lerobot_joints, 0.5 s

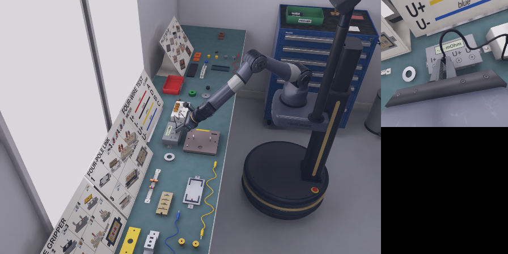R joints -38 66 57 -57 31 82, 680 362 77, 71 1 -71, 1 -100 -1, 11. Torso joints 458. Base. Camera 330 1765 1335, 15 -74 -65, -98 -19 0
{"j1.pos": -37.9, "j2.pos": 66.3, "j3.pos": 57.3, "j4.pos": -57.3, "j5.pos": 30.6, "j6.pos": 82.0, "grip.pos": 10, "t1.pos": 457.8, "forward.pos": 0.0, "left.pos": 0.0, "turn_left.pos": 0.0}

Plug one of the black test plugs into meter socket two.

{"j1.pos": -37.9, "j2.pos": 67.9, "j3.pos": 56.8, "j4.pos": -58.3, "j5.pos": 30.2, "j6.pos": 83.3, "grip.pos": 0, "t1.pos": 457.6, "forward.pos": 0.0, "left.pos": 0.0, "turn_left.pos": 0.0}
